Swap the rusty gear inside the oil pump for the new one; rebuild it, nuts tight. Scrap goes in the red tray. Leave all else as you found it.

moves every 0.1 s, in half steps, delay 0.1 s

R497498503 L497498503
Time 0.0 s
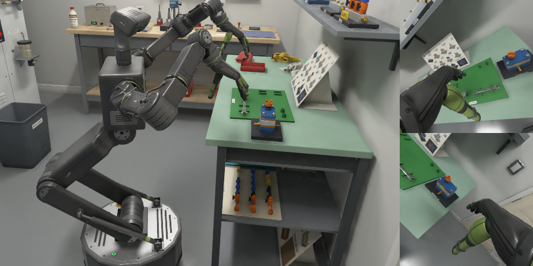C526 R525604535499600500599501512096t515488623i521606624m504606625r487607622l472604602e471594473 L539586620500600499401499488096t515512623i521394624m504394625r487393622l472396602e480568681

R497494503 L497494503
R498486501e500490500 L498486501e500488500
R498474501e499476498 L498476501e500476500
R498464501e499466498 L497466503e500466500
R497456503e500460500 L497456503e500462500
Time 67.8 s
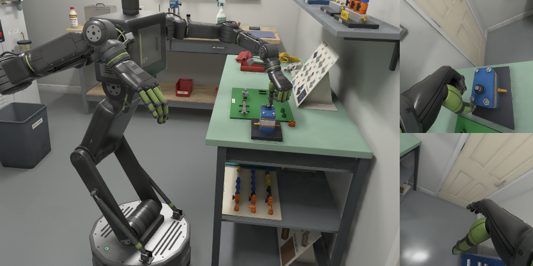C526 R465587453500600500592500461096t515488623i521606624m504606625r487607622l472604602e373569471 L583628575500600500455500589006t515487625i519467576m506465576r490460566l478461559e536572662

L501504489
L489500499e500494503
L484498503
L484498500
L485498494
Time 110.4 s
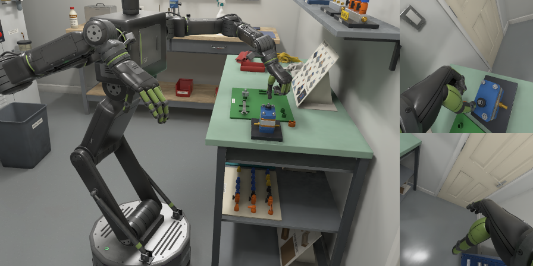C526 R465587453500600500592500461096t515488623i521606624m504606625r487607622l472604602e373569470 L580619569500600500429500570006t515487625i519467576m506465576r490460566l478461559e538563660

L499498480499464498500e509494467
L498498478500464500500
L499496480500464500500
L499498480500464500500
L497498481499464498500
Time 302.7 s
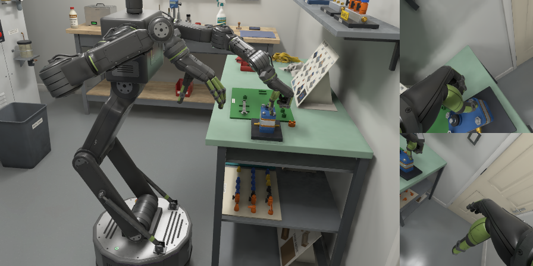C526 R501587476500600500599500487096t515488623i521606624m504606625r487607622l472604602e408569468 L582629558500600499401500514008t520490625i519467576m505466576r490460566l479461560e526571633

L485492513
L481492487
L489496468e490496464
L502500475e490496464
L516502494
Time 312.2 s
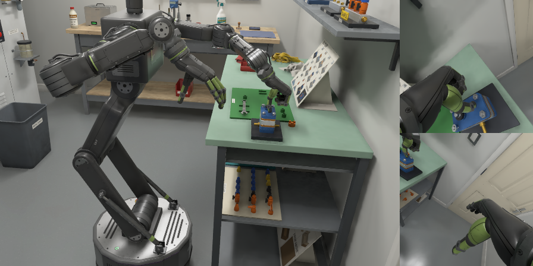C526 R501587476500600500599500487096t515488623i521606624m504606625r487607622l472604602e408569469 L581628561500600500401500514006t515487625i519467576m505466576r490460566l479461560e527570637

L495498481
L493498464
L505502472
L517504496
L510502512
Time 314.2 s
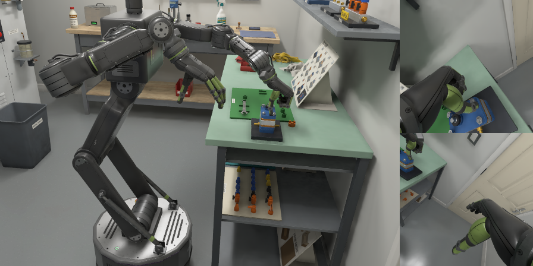C526 R501587476500600500599500487096t515488623i521606624m504606625r487607622l472604602e408569468 L582629559500600500401500514011t519492625i519467576m505466576r490460566l479461560e527571635

L484492490
L489496468
L503502472
L515504493
L509502511
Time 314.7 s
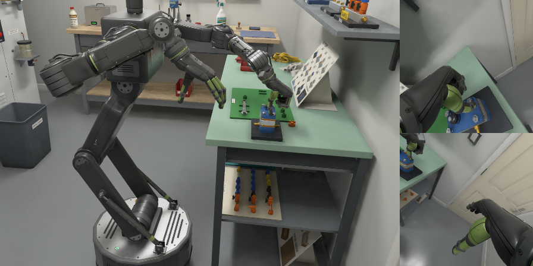C526 R501587476500600500599500487096t515488623i521606624m504606625r487607622l472604602e408569469 L581628556500600500401500514006t515487625i519467576m505466576r490460566l479461560e526571631

L501500523
L502500527
L506500526
L499496524
L487492516
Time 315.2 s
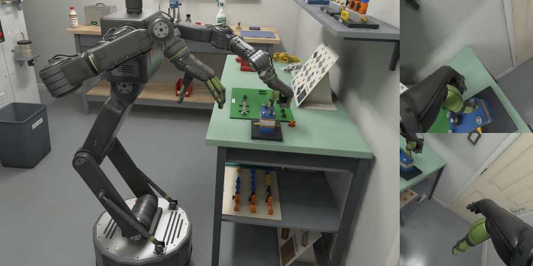C526 R501587476500600500599500487096t515488623i521606624m504606625r487607622l472604602e408569468 L582629559500600500401500514011t519492625i519467576m505466576r490460566l479461560e527571635

L484492490
L489496468
L503502472e489494462
L515504493e494498477
L510500512
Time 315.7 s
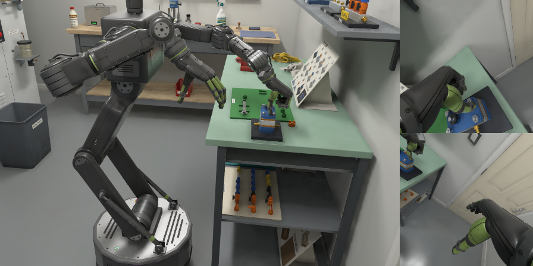C526 R501587476500600500599500487096t515488623i521606624m504606625r487607622l472604602e408569469 L581629556500600500401500514006t515487625i519467576m505466576r490460566l479461560e526571631

L499500524
L502500527
L506500526
L497496521
L486492514
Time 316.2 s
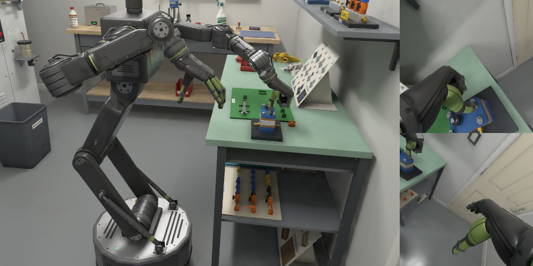C526 R501587476500600500599500487096t515488623i521606624m504606625r487607622l472604602e408569469 L583629559500600500401500514009t519491625i519467576m505466576r490460566l479461560e526571634

L483492488
L489496468
L503502472
L515504493
L510502512
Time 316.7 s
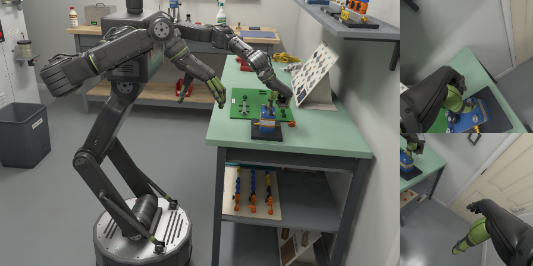C526 R501587476500600500599500487096t515488623i521606624m504606625r487607622l472604602e408569469 L582629555500600500401500514006t515487625i519467576m505466576r490460566l479461560e525571630

L501500523
L502500527
L506500526
L498496525
L486492517
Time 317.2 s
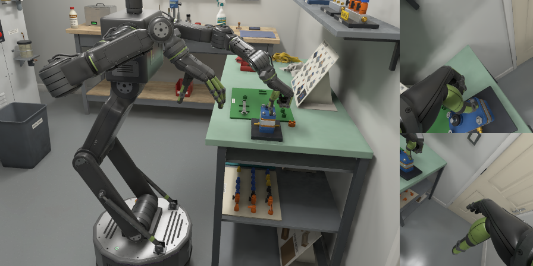C526 R501587476500600500599500487096t515488623i521606624m504606625r487607622l472604602e408569469 L582629558500600499401500514010t520491625i519467576m505466576r490460566l479461560e526572634

L484492490e498490491
L490496466
L503500472
L514504491
L510504512
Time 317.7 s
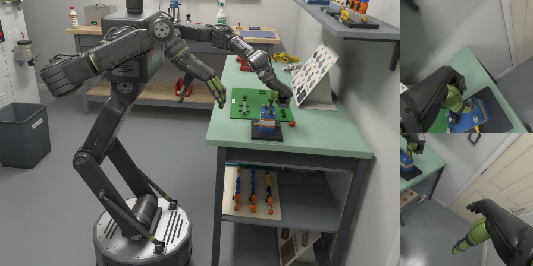C526 R501587476500600500599500487096t515488623i521606624m504606625r487607622l472604602e408569469 L581628556500600500401500514006t515487625i519467576m505466576r490460566l479461560e526571631

L499500524
L502500527
L509500526
L498496523
L485492520
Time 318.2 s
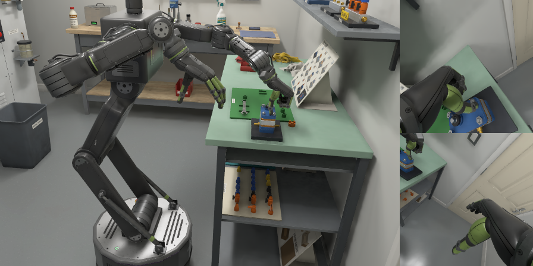C526 R501587476500600500599500487096t515488623i521606624m504606625r487607622l472604602e409569468 L583629559500600500401500514011t518492625i519467576m505466576r490460566l479461560e527571635

L486492512
hold
hold
hold
hold
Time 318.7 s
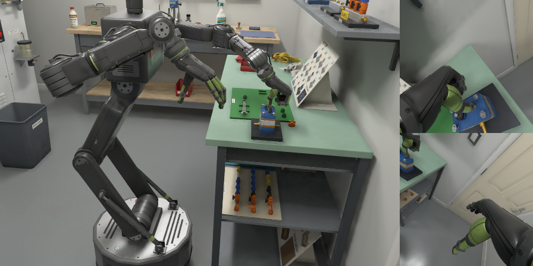C526 R501587476500600500599500487096t515488623i521606624m504606625r487607622l472604602e408569469 L581628561500600500401500514006t515487625i519467576m505466576r490460566l479461560e527571637

hold
L495498481
L495498463
L505502472
L517506496
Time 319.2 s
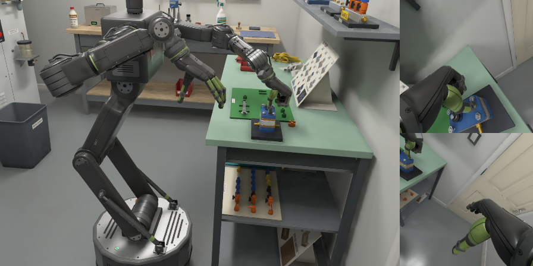C526 R501587476500600500599500487096t515488623i521606624m504606625r487607622l472604602e408569469 L580628557500600500401500514006t515487625i519467576m505466576r490460566l479461560e526571632

L510504512
L498500523
L502500527e506496516
L506500526e505492512
L497496521
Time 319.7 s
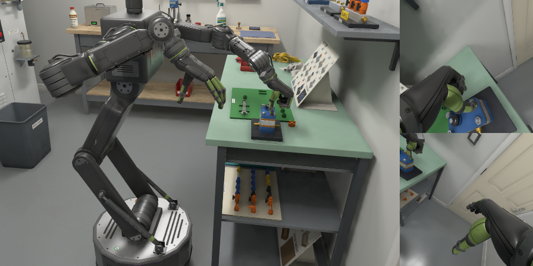C526 R501587476500600500599500487096t515488623i521606624m504606625r487607622l472604602e408569468 L582629558500600500401500514007t518488625i519467576m505466576r490460566l479461560e526571633

L483494511
L481492487
L487496466
L505502472
L519506492
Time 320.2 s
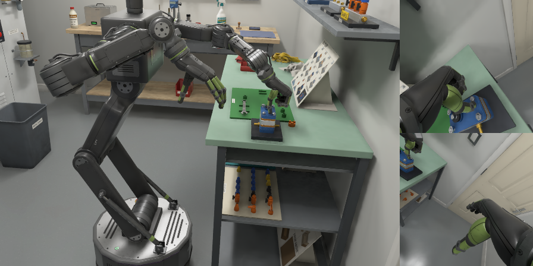C526 R501587476500600500599500487096t515488623i521606624m504606625r487607622l472604602e408569469 L580628557500600500401500514006t515487625i519467576m505466576r490460566l479461560e526570632

L514504507
L499500514
L493500516
L497500518
L500500518
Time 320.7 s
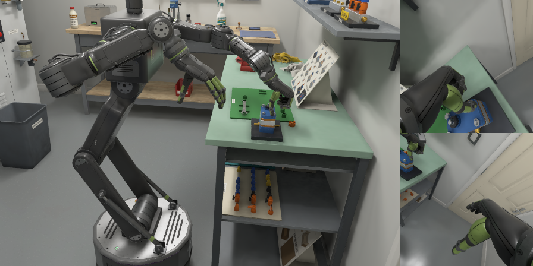C526 R501587476500600500599500487096t515488623i521606624m504606625r487607622l472604602e408569469 L582629556500600499401500514006t518487625i519467576m505466576r490460566l479461560e526571631

L505502519
L510502518
L510500515
L496496514
L479492509
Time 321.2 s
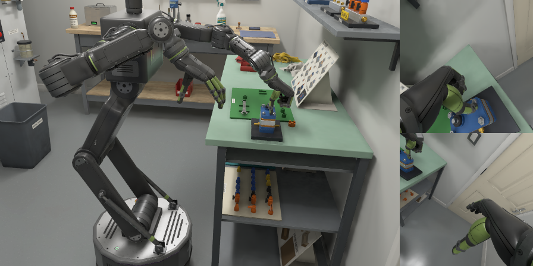C526 R501587476500600500599500487096t515488623i521606624m504606625r487607622l472604602e409569468 L584629560500600500401500514009t515490625i519467576m505466576r490460566l479461560e527571635

L476490486
L487494469
L505502472
L519506492
L512504505
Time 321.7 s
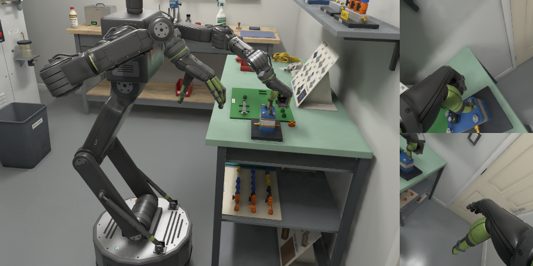C526 R501587476500600500599500487096t515488623i521606624m504606625r487607622l472604602e408569469 L581628556500600500401500514006t515487625i519467576m505466576r490460566l479461560e526571631

L499500514
L494500518
L497500518e503494513
L498502517
L504502517
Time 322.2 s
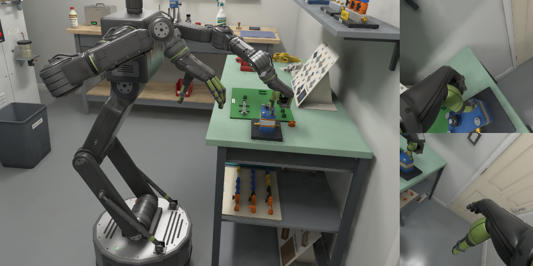C526 R501587476500600500599500487096t515488623i521606624m504606625r487607622l472604602e408569469 L582629557500600499401500514006t519488625i519467576m505466576r490460566l479461560e526571633

L508502516
L510500515
L496496517
L481492511
L480492488
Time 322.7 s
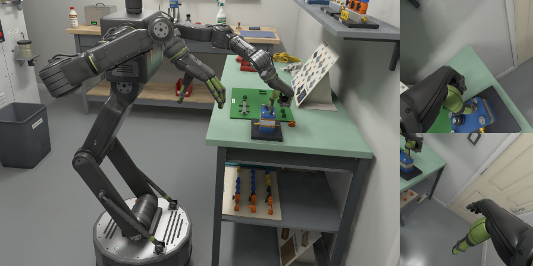C526 R501587476500600500599500487096t515488623i521606624m504606625r487607622l472604602e409569468 L583629560500600500401500514010t516491625i519467576m505466576r490460566l479461560e527571635

L487494466
L505500472
L519506492
L514504507
L499500514
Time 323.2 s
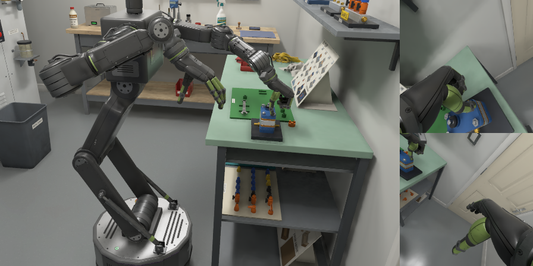C526 R501587476500600500599500487096t515488623i521606624m504606625r487607622l472604602e408569469 L582629555500600500401500514007t515488625i519467576m505466576r490460566l479461560e525571630

L494500518
L497502518
L500502518
L504502520
L508502519
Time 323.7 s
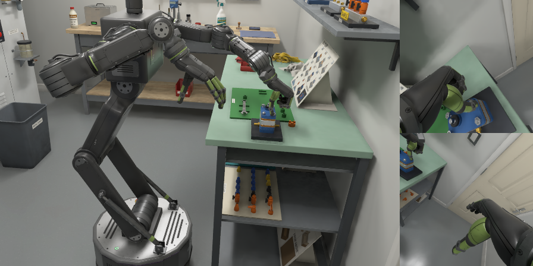C526 R501587476500600500599500487096t515488623i521606624m504606625r487607622l472604602e408569468 L582629557500600499401500514007t520488625i519467576m505466576r490460566l479461560e526572633

L510500518
L498496520
L484492516e504488517
L481494490
L487496466
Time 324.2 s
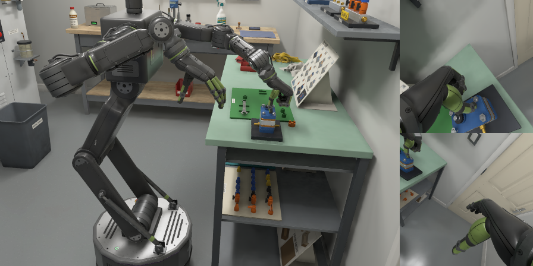C526 R501587476500600500599500487096t515488623i521606624m504606625r487607622l472604602e409569468 L582628561500600500401500514007t515488625i519467576m505466576r490460566l479461560e527571636

L503502472
L518504490
L514502507
L499500514
L494500518
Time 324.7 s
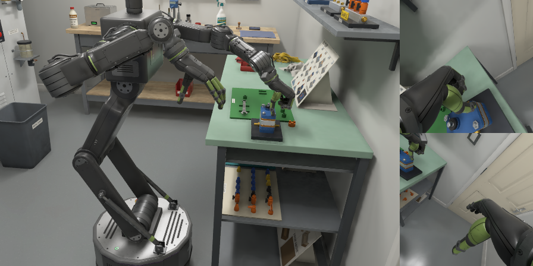C526 R501587476500600500599500487096t515488623i521606624m504606625r487607622l472604602e408569469 L583629555500600500401500514007t517488625i519467576m505466576r490460566l479461560e526571630

L497502518
L497502515
hold
hold
hold
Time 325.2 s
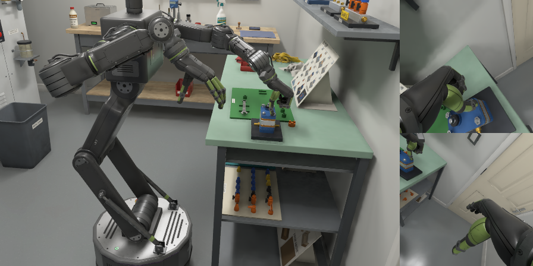C526 R501587476500600500599500487096t515488623i521606624m504606625r487607622l472604602e408569469 L582629557500600499401500514005t520486625i519467576m505466576r490460566l479461560e526571632

L503502513
L505502519
L508502519
L508500519
L494496521
L479492518
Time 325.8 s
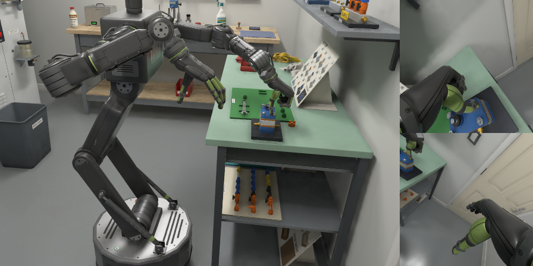C526 R501587476500600500599500487096t515488623i521606624m504606625r487607622l472604602e409568468 L583628559500600499401500514010t521492625i519467576m505466576r490460566l479461560e527571635

L477494506
L486494496
L492496494
hold
hold
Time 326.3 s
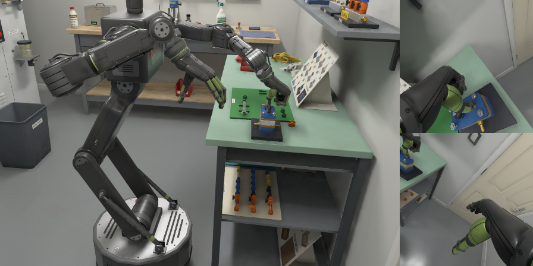C526 R501587476500600500599500487096t515488623i521606624m504606625r487607622l472604602e408569469 L579628560500600500401500514006t515487625i519467576m505466576r490460566l479461560e527571636

hold
hold
hold
L497474503
L497454503500504500500e503470503
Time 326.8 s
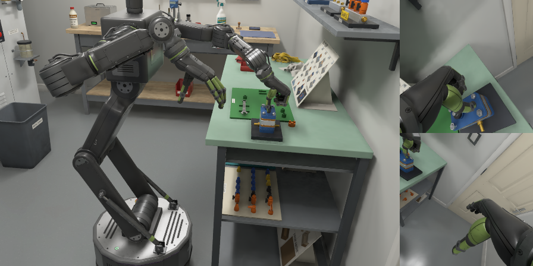C526 R501587476500600500599500487096t515488623i521606624m504606625r487607622l472604602e408569469 L579627560500600500401500514006t515487625i519467576m505466576r490460566l479461560e527570636

L501452510500514500500
L501466517500524500500
L504482523500530500500
L504492523500534500500
L504498523500536500500
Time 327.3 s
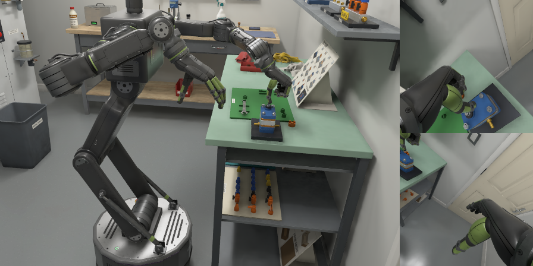C526 R501587476500600500599500487096t515488623i521606624m504606625r487607622l472604602e408568469 L580619563500600500405500533006t515487625i519467576m505466576r490460566l479461560e529566645

L502498522500538500500
L501498523498536501500
L499498524498536501500
L499498524500536500500
L499498524500536500500
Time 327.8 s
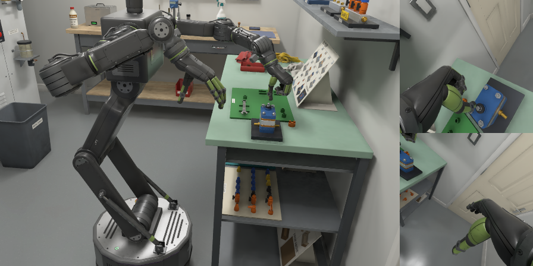C526 R501587476500600500599500487096t515488623i521606624m504606625r487607622l472604602e408568469 L581619568500600500420500560006t515487625i519467576m505466576r490460566l479461560e529568653

L501498526500536500500
L499498527500536500500
L498498525500536500500
L498502525498532501500e497506515
L498520520500524500500
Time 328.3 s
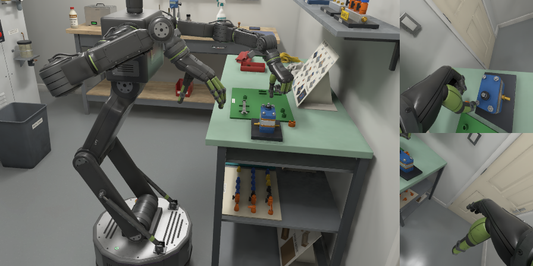C526 R501587476500600500599500487096t515488623i521606624m504606625r487607622l472604602e408568469 L581619574500600500445500583006t515487625i519467576m505466576r490460566l479461560e528570660

L497538513500514500500
L497540505
L497530503500502500500
L498516501
hold
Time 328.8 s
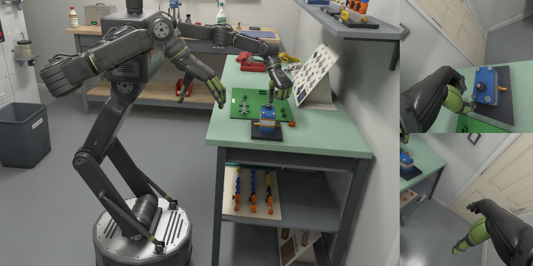C526 R501587476500600500599500487096t515488623i521606624m504606625r487607622l472604602e408569469 L581627576500600500455500589006t515487625i519467576m505466576r490460566l479461560e528575661

L498498504
hold
hold
hold
hold
L487500490
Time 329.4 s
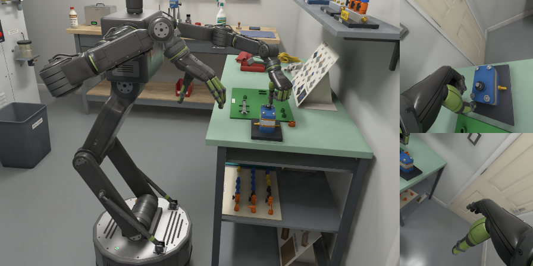C526 R501587476500600500599500487096t515488623i521606624m504606625r487607622l472604602e408569469 L581628577500600500455500589006t515487625i519467576m505466576r490460566l479461560e527575660

L479500481
L489502478
L506504482
L512504495
L513500510
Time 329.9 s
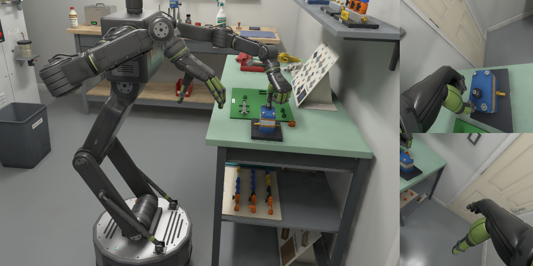C526 R501587476500600500599500487096t515488623i521606624m504606625r487607622l472604602e408569469 L580629572500600500455500589009t516490625i519467576m505466576r490460566l479461560e528576657

L517500512
L520500509
L512496514
L498490520
L475492508
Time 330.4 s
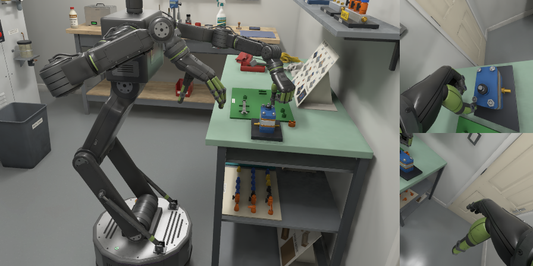C526 R501587476500600500599500487096t515488623i521606624m504606625r487607622l472604602e408569469 L584629575500600500455500589008t515489625i519467576m505466576r490460566l479461560e528576656

L464494491
L479500481
L503504482
L512504495e503496479
L515500511
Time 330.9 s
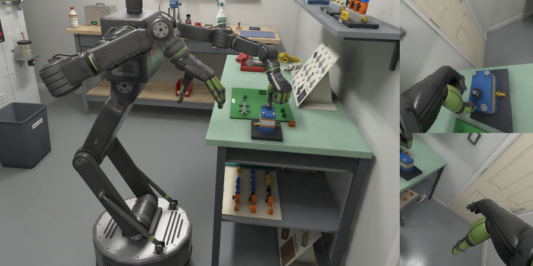C526 R501587476500600500599500487096t515488623i521606624m504606625r487607622l472604602e408569469 L580629572500600500455500589008t516489625i519467576m505466576r490460566l478461560e528577657

L517500514
L519500510
L510496515
L495492519
L476492509
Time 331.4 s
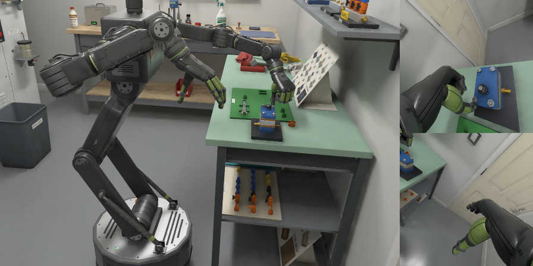C526 R501587476500600500599500487096t515488623i521606624m504606625r487607622l472604602e408569469 L583628575500600500455500589006t515488625i519467576m505466576r490460566l479461560e528576658

L464496491
L479500481
L503504482
L513502494
L513500510
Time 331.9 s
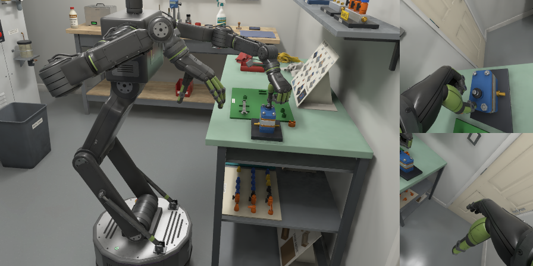C526 R501587476500600500599500487096t515488623i521606624m504606625r487607622l472604602e408569469 L581629572500600500455500589008t516489625i519467576m505466576r490460566l478461560e528576656

L517500514
L517500512
L510496515
L497492518
L477492506
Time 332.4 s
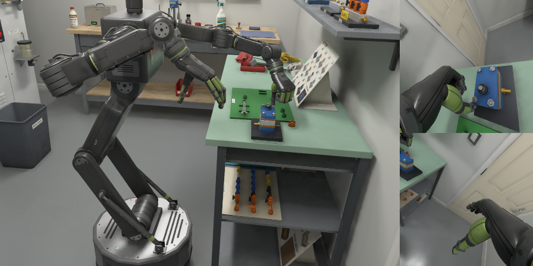C526 R501587476500600500599500487096t515488623i521606624m504606625r487607622l472604602e408569469 L584628575500600500455500589006t515488625i519467576m505466576r490460566l479461560e528576658

L463496490
L479500481
L503504485
L513504497
L515500511
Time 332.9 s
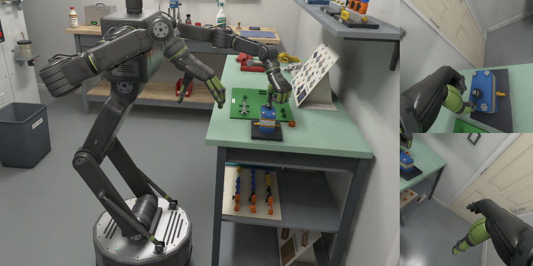C526 R501587476500600500599500487096t515488623i521606624m504606625r487607622l472604602e408569469 L580629572500600500455500589007t516489625i519467576m505466576r490460566l478461560e528576657

L516500513
L519500510
L508496516e501492504
L494490524
L485490520
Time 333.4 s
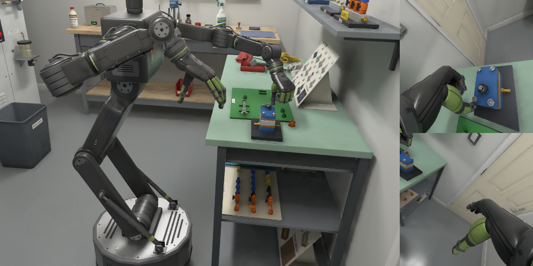C526 R501587476500600500599500487096t515488623i521606624m504606625r487607622l472604602e408568469 L583628576500600500455500589006t515487625i519467576m505466576r490460566l478461560e528575658

L485494510
hold
L496498501
hold
hold
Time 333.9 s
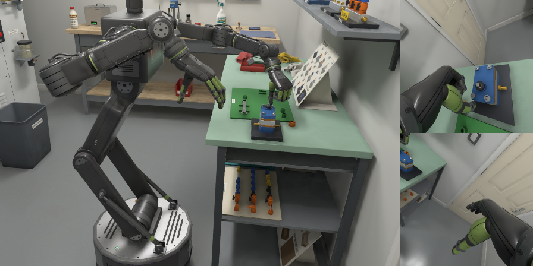C526 R501587476500600500599500487096t515488623i521606624m504606625r487607622l472604602e408569469 L581628577500600500455500589006t515487625i519467576m505466576r490460566l478461560e527575660

hold
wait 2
L487498490
L478500480
L489502478
L506504482
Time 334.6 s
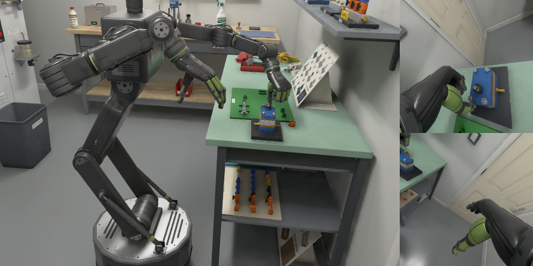C526 R501587476500600500599500487096t515488623i521606624m504606625r487607622l472604602e408569469 L579628574500600500455500589006t515487625i519467576m505466576r490460566l478461560e528575660

L513502497
L515500511
L516500513
L519500510
L513496518
